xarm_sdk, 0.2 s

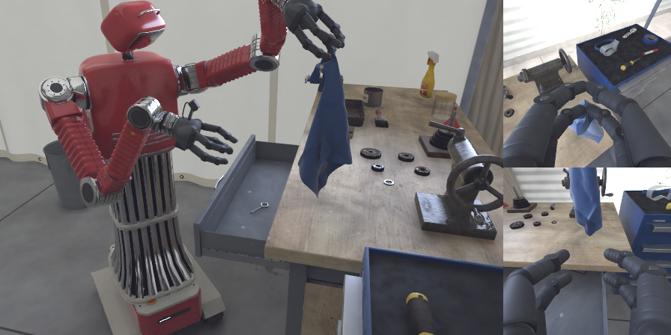R 607 89 318, 60 71 -37, 76 -65 0, 44, tips 18 -30 147, 18 30 146, -18 30 146, -18 -30 146. L 759 281 586, 80 19 -58, 22 -97 0, 0, tips 18 3 148, 18 -7 149, -18 -9 147, -18 7 147. Camera 1447 -352 744, -76 47 -45, 52 85 1
right.set_servo_cartesian([607.3, 88.7, 318.0, -179.9, -68.0, 49.7])
right.set_gripper_position(296)
right.move_thumb(18.4, -30.0, 146.8)
right.move_index(18.4, 29.9, 146.5)
right.move_middle(-18.4, 29.9, 146.5)
right.move_ring(-18.4, -29.9, 146.5)
left.set_servo_cartesian([759.4, 280.7, 585.6, -179.5, -54.8, 12.5])
left.set_gripper_position(0)
left.move_thumb(18.4, 3.0, 147.7)
left.move_index(18.4, -6.8, 148.5)
left.move_middle(-18.4, -9.3, 147.4)
left.move_ring(-18.4, 6.5, 147.4)

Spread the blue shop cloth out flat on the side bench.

right.set_servo_cartesian([607.2, 88.7, 317.9, -179.9, -67.9, 49.8])
right.set_gripper_position(297)
right.move_thumb(18.4, -30.1, 146.8)
right.move_index(18.4, 30.0, 146.4)
right.move_middle(-18.4, 30.0, 146.4)
right.move_ring(-18.4, -30.0, 146.4)
left.set_servo_cartesian([759.2, 280.8, 585.6, -179.5, -54.8, 12.6])
left.move_thumb(18.4, -15.1, 137.6)
left.move_index(18.4, 20.2, 133.6)
left.move_middle(-18.4, 15.5, 134.5)
left.move_ring(-18.4, -18.3, 133.6)
